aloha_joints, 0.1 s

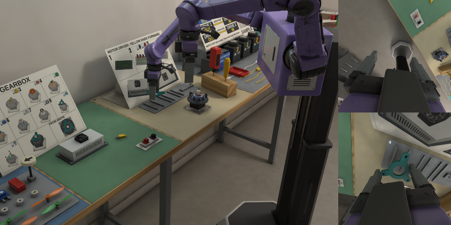R joints 109 20 36 75 -37 -62 61, 589 -199 79, 0 0 -100, -20 -98 0, 80. L joints 164 26 19 101 -5 -87 48, 481 251 373, 0 0 -100, 0 -100 0, 94. Torso joints 843. Base. Camera 607 1484 895, -5 -88 -48, -100 4 2
[2.854, 0.447, 0.331, 1.755, -0.088, -1.518, 0.837, 1.00, 1.898, 0.355, 0.623, 1.302, -0.643, -1.081, 1.064, 0.85, 0.843, 0.000, 0.000, 0.000]

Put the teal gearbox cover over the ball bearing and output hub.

[2.853, 0.447, 0.332, 1.754, -0.087, -1.519, 0.837, 1.00, 1.940, 0.363, 0.623, 1.322, -0.616, -1.116, 1.071, 0.74, 0.843, 0.000, 0.000, 0.000]
